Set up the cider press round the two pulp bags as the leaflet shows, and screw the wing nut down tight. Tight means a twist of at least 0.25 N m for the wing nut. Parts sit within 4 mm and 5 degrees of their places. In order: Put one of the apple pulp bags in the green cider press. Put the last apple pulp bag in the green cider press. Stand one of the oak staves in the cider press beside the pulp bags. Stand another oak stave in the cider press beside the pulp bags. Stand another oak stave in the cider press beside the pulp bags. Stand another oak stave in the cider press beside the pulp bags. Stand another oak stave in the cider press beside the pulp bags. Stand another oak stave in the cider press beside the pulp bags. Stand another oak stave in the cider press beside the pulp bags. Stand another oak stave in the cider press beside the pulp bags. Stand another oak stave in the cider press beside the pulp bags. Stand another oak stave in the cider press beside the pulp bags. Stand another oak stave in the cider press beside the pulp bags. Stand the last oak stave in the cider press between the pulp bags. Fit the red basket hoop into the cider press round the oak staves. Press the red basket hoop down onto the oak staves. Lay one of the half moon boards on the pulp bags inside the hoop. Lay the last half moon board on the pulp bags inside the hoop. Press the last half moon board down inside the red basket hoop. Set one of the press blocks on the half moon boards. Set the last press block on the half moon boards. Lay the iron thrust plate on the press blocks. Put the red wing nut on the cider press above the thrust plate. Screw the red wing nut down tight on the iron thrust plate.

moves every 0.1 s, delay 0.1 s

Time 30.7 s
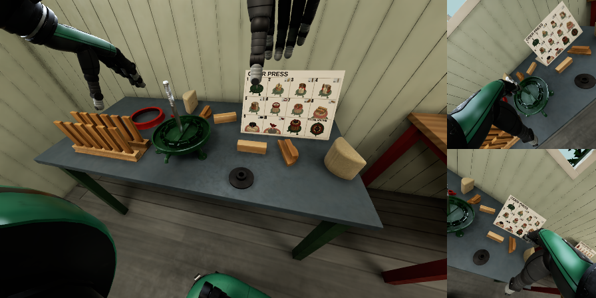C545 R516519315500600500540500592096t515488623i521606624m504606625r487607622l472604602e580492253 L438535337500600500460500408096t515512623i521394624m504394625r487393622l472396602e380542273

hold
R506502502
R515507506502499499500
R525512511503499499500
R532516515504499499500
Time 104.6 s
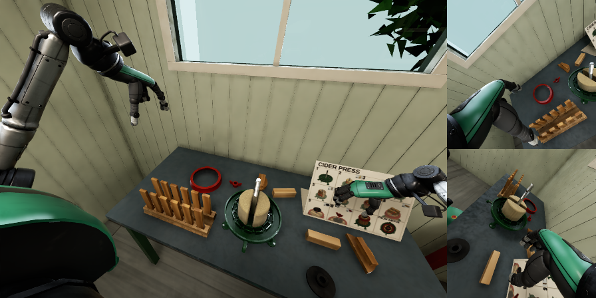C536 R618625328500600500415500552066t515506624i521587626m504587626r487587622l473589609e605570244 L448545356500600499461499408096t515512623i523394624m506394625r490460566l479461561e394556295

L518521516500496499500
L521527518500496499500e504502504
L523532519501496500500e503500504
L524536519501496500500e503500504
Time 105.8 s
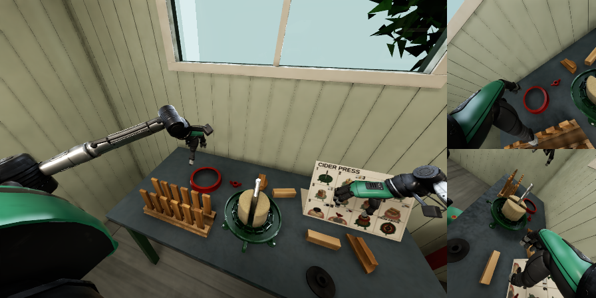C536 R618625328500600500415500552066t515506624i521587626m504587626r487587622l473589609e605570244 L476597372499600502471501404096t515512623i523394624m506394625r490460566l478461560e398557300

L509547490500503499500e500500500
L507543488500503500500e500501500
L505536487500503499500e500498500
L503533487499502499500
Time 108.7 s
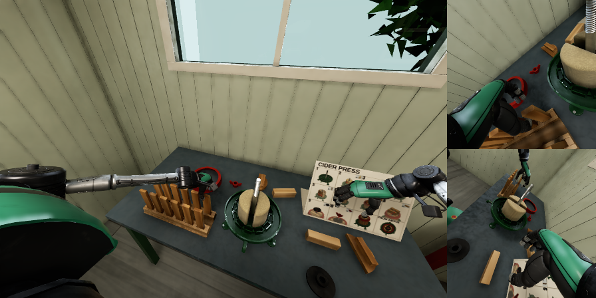C536 R618625328500600500415500552066t515506624i521587626m504587626r487587622l473589609e605570244 L481645363500600500464500407041t515482625i524426626m506426625r490460566l478461560e402563301

L501516500500500500500i500502500m500502500l501500499
L500511500t501490498i499506499m500507499r500499498l501499498
Lt500499500i500500499m500501500r500499500l500500499
Li500498500m500498500r500500501
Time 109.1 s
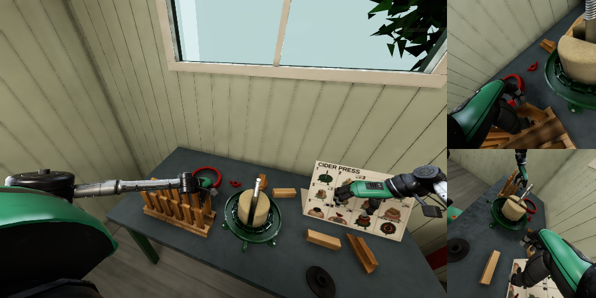C536 R618625328500600500415500552066t515506624i521587626m504587626r487587622l473589609e605570244 L481651363500600499464500407030t516475624i523431625m506431625r490460565l479461559e405567301

Ll500500501
hold
L500500500t500497500i500502500m500502500
Lt500494500i500505500m500505500
Lt500494500
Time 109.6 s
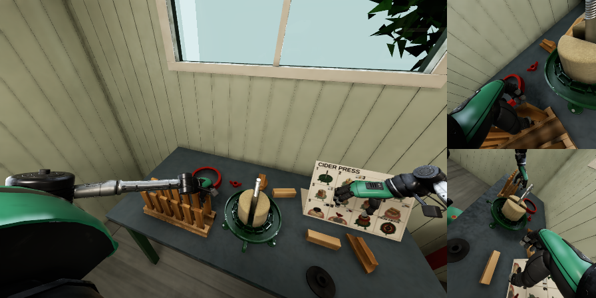C536 R618625328500600500415500552066t515506624i521587626m504587626r487587622l473589609e605570244 L481651363500600500464500407035t515478625i524428625m506428625r490460566l478461560e405567301

Lt500495500i500505500m500505500
Lt500495500i500505500m500505500
Lt500496500i500505500m500505500
Lt500496500i500505500m500505500
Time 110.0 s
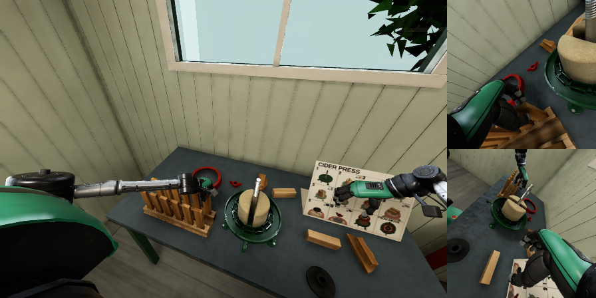C536 R618625328500600500415500552066t515506624i521587626m504587626r487587622l473589609e605570244 L481651363500600500464500407022t515471625i524434625m506434625r490460566l478461560e405567301

Lt499495500i500505500m500505500
Lt499495500i500505500m500505500
Lt500497500i500505500m500505500
Lt500495498i500502499m500502499
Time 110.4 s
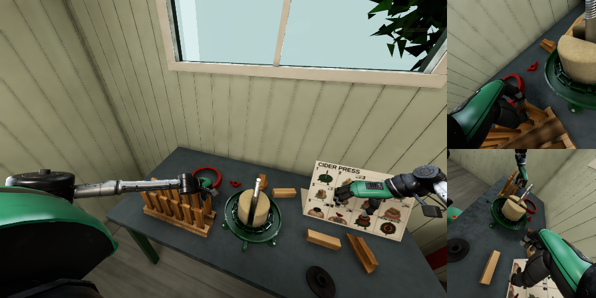C536 R618625328500600500415500552066t515506624i521587626m504587626r487587622l473589609e605570244 L481651363500600500464500407012t515467625i524440626m506440626r490460566l478461560e405567301

Lt501487495i499505498m500504497r500500498l501500498
Lt502479492i498508497m500507496r500500497
Lt502478491i498510496m499510495r500500497l501500497
Lt502479492r500500497
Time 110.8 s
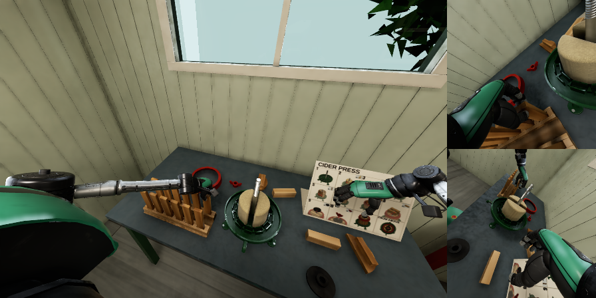C536 R618625328500600500415500552066t515506624i521587626m504587626r487587622l473589609e605570244 L481652363500600500464500407009t515465624i524441625m506441625r490460565l479461558e405567301

Li498511496r500500497l501500497
Lr500500497
Lr500500497l500500498
Lr500499497l500500498
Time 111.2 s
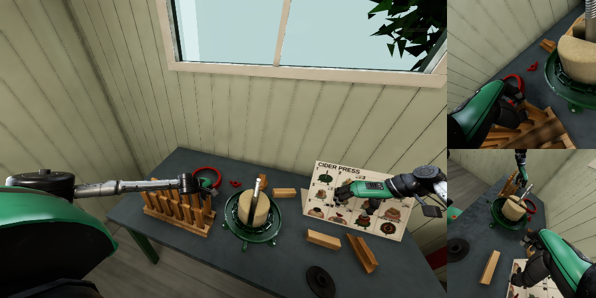C536 R618625328500600500415500552066t515506624i521587626m504587626r487587622l473589609e605570244 L481652363500600500464500407009t515465624i523441625m505441625r490460561l479461555e405567301

L500499500
L499492500r500499498l500499498
L499483501
L499476501
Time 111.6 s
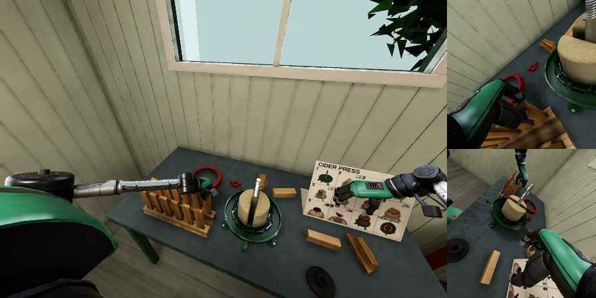C536 R618625328500600500415500552066t515506624i521587626m504587626r487587622l473589609e605570244 L481650363500600500464500407009t515465624i523441625m505441625r490459558l479460553e404566301

L499471500r500499499l500499499
L501468499
L501468499
L501469499r499499499l500499499
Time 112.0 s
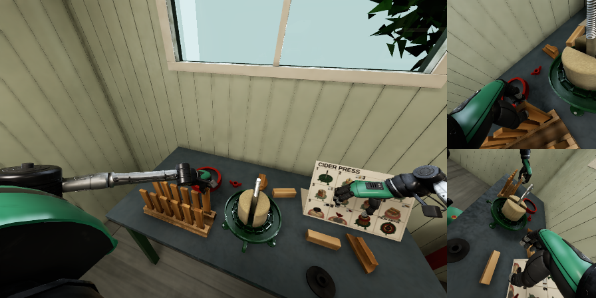C536 R618625328500600500415500552066t515506624i521587626m504587626r487587622l473589609e605570244 L481638363501600500464500407009t515465624i523441625m505441625r490458557l478459551e401561301

L500469500
L500476500
L500483500
L500492500
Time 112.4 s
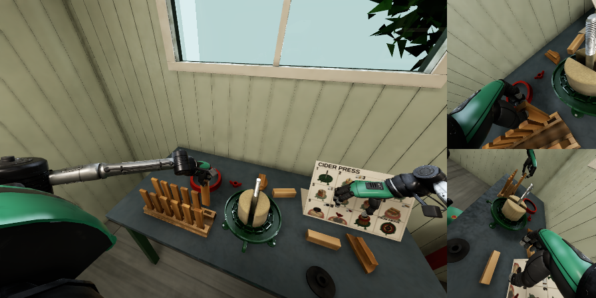C536 R618625328500600500415500552066t515506624i521587626m504587626r487587622l473589609e605570244 L481626363501600500464500407009t515465624i523441625m505441625r490458556l478458551e399557300

hold
hold
hold
L510498505500503500500e507501507
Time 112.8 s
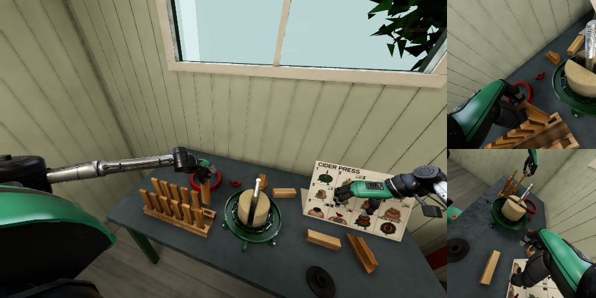C536 R618625328500600500415500552066t515506624i521587626m504587626r487587622l473589609e605570244 L481624363500600500464500407009t515465624i523441625m505441625r490458556l478458551e398556300

L521498511500506500500
R500500500 L530497517500509500500
L536497520500511500500
L538496521500512499500
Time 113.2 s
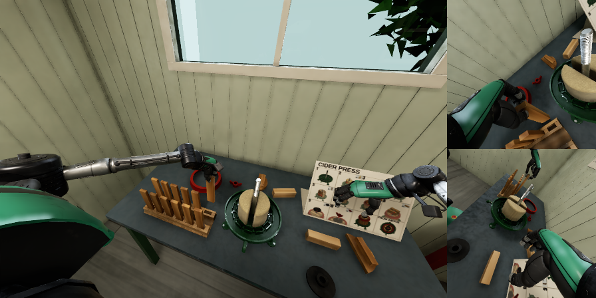C536 R618625328500600500415500552066t515506624i521587626m504587626r487587622l473589609e605570244 L489623367500600499456499410009t515465624i523441625m505441625r490458556l478458551e404559305

L538497521500513499500
L537496521501513500500
L537495522501512500500
L538496522501512499500
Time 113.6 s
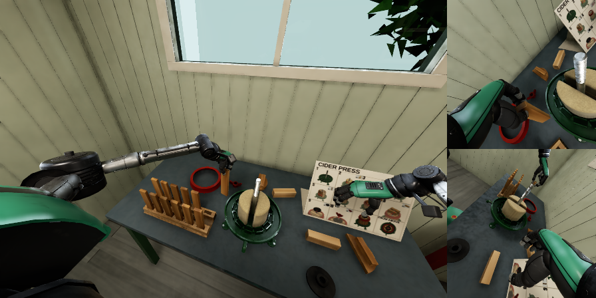C536 R617625328500600500415500552066t515506624i521587626m504587626r487587622l473589609e605570244 L506622376500600499440499420009t515465624i523441625m505441625r490458556l478458551e419563313

L540497521501512499500e542500515
L541498519501512499500
L541498516501512499500
L542499509501512500500
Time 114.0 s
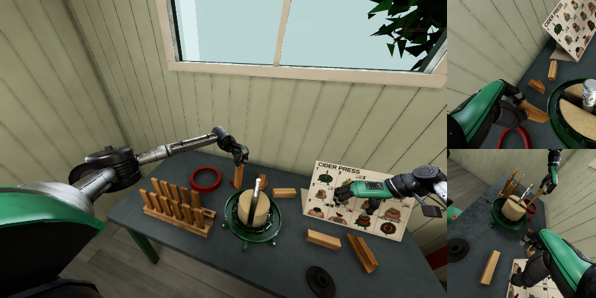C536 R617625328500600500415500552066t515506624i521587626m504587626r487587622l473589609e605570244 L523621385501600499426500433009t515465624i523441625m505441625r490458556l478458551e438564319

L542500503501511500500
L542500497501511499500
L541500492500512499500
L540500486500512499500
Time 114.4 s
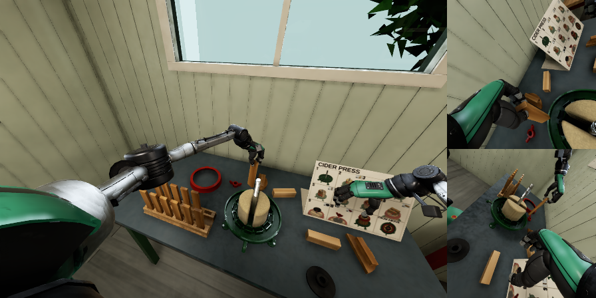C536 R617625328500600500415500552066t515506624i521587626m504587626r487587622l473589609e605570244 L542621387501600499415500447009t515465624i523441625m505441625r490458556l478458551e458563320

L539500480501512500500
L535499474501512500500
L530499470500512499500
L522501466500512499500e500504499
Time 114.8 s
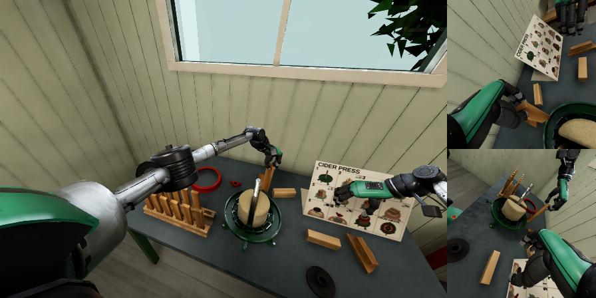C536 R617625328500600500415500552066t515506624i521587626m504587626r487587622l473589609e605570244 L559621378501600499407501464009t515465624i523441625m505441625r490458556l478458551e473562317

L514503463500512499500t503480493i498511496r500499500
L500506466500510500500
L490508471500507500500
L484508482
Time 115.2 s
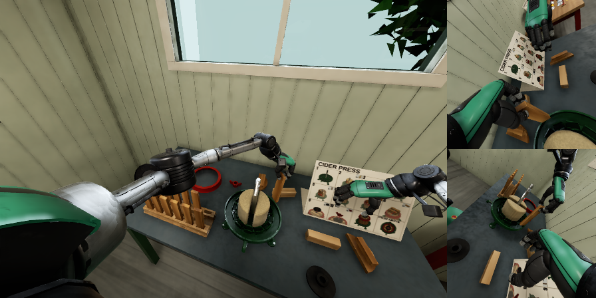C536 R617625328500600500415500552066t515506624i521587626m504587626r487587622l473589609e605570244 L565622363502600499402501480009t515464624i523441625m505441625r490457556l478458551e469565317

L484507491
L490503497
hold
hold
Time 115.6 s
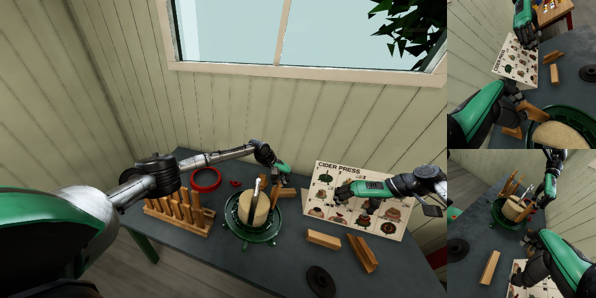C536 R618625328500600500415500552066t515506624i521587626m504587626r487587622l473589609e605570244 L559625358502600499401502483009t515464624i523441625m505441625r490457556l478458551e461568317

hold
L500501500500501500500
L499503500
L499505500
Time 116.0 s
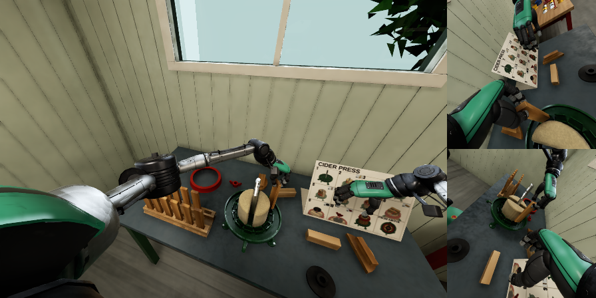C536 R617625328500600500415500552066t515506624i521587626m504587626r487587622l473589609e605570244 L559625358502600499401502484009t515464624i523441625m505441625r490457556l478458551e461568317

L499505500
L498505499
L498505500
L499506500
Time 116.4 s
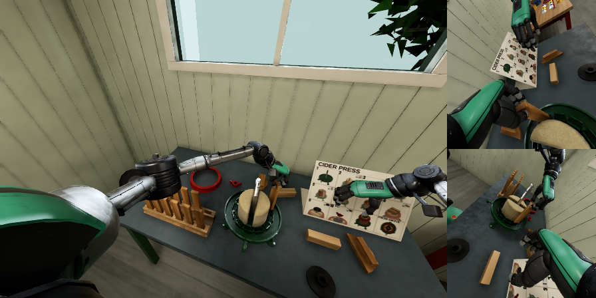C536 R617625328500600500415500552066t515506624i521587626m504587626r487587622l473589609e605570244 L558628358502600499401502484009t515464624i523441625m505441625r490457556l478458551e461570317

L500505499
L500505499t502481493
L500505500
L500505500
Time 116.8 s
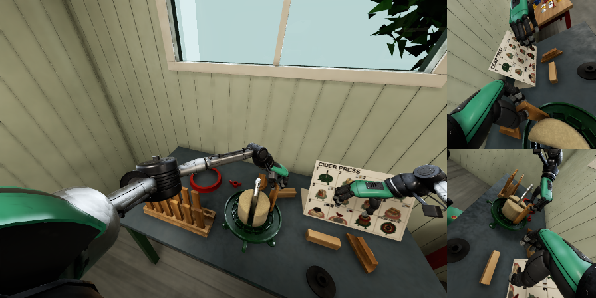C536 R617625328500600500415500552066t515506624i521587626m504587626r487587622l473589609e605570244 L558630358502600499401501484009t515465624i523441625m505441625r490457556l478458551e461570316

L500504500
L500504500
L500505500
L499505499
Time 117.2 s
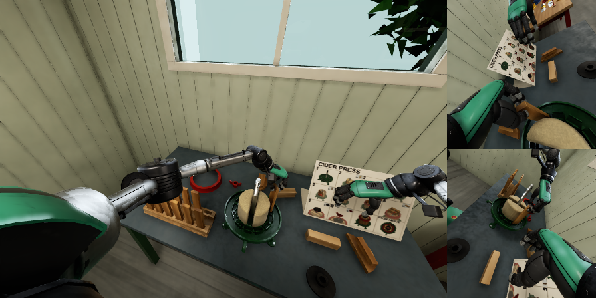C536 R617625328500600500415500552066t515506624i521587626m504587626r487587622l473589609e605570244 L558633358502600499401502484009t515465624i523441625m505441625r490457556l478458551e462571316

L498507499
L499499500
L500499501
hold
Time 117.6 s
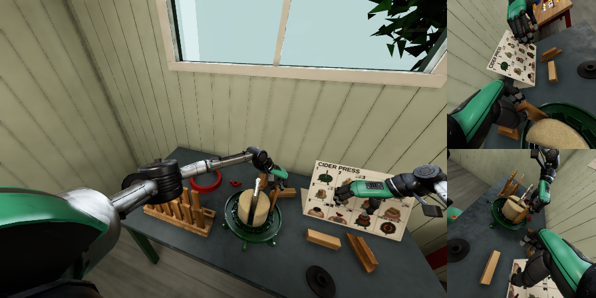C536 R618625328500600500415500552066t515506624i521587626m504587626r487587622l473589609e605570244 L558633358502600499401502484009t515465624i523441625m505441625r490457556l478458551e462571316

L500500500
hold
hold
L499500499
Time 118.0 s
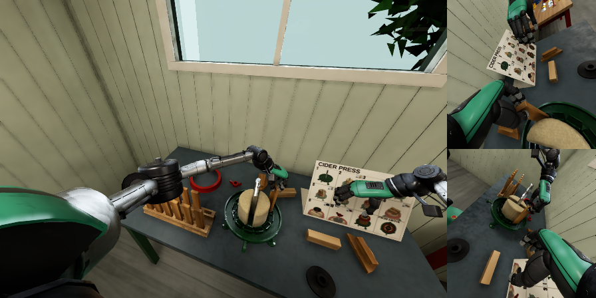C536 R617625328500600500415500552066t515506624i521587626m504587626r487587622l473589609e605570244 L559633358502600499401502484009t515465624i523441625m505441625r490457556l478458551e462571316

L499499498
L500500497
L500503498
L500504499
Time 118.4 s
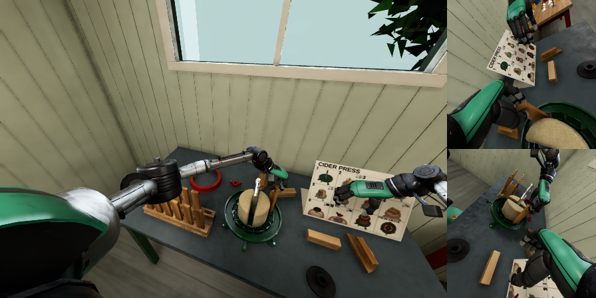C536 R617625328500600500415500552066t515506624i521587626m504587626r487587622l473589609e605570244 L558633357502600499401502484009t515465624i523441625m505441625r490457556l478458551e461572316

L500504499
L500504499
L499504500
L499503500t501481493m500509497
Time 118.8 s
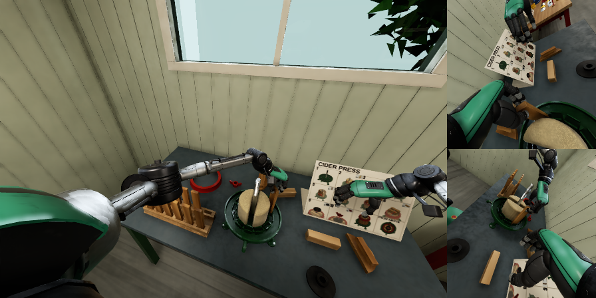C536 R617625328500600500415500552066t515506624i521587626m504587626r487587622l473589609e605570244 L558635357502600499401501484009t515465624i523441625m505441625r490457556l478458551e462573315

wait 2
Lt500490497i499506498m500505498
Lt501500500i500501500m500500499
Lt500501500i500499500m500499500
Lt500501500i500498500m500498500
